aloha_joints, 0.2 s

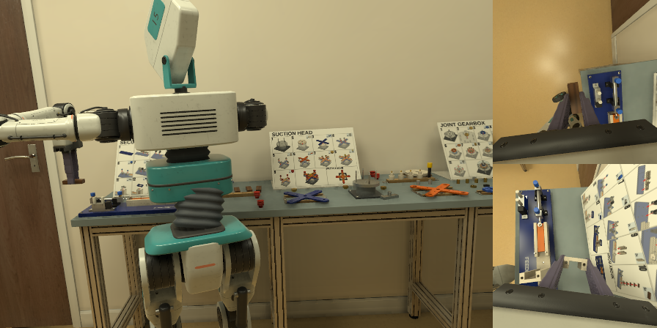R joints 89 23 -86 103 -98 73 -157, 466 28 152, 20 31 -93, 85 -53 0, 50. L joints 80 93 -70 126 -84 98 -74, 312 404 168, 0 1 -100, 95 -31 0, 24. Torso joints 371. Base. Camera -1137 151 434, 94 -28 -18, -30 -95 -5
[1.402, 1.621, -1.219, 2.206, -1.462, 1.715, -1.289, 0.19, 1.560, 0.404, -1.505, 1.802, -1.716, 1.283, -2.736, 0.39, 0.371, 0.000, 0.000, 0.000]

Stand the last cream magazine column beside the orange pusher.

[1.402, 1.622, -1.219, 2.206, -1.462, 1.714, -1.290, 0.00, 1.553, 0.316, -1.503, 1.767, -1.698, 1.274, -2.817, 0.31, 0.371, 0.000, 0.000, 0.000]
